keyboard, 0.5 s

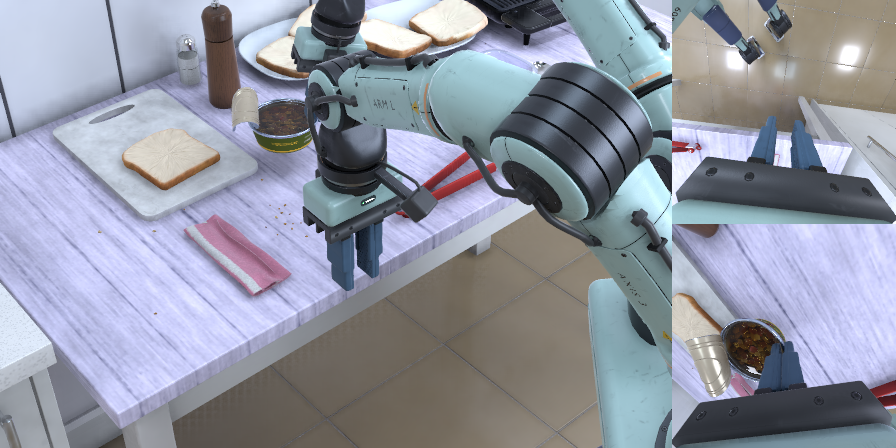R -56 838 1320, -24 97 -6, 94 24 23, 5. L -2 750 862, 0 100 0, -81 0 -59, 23. Camera 921, -2 62 78, 100 3 0

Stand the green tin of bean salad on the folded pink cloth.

R> a23 s88 x5
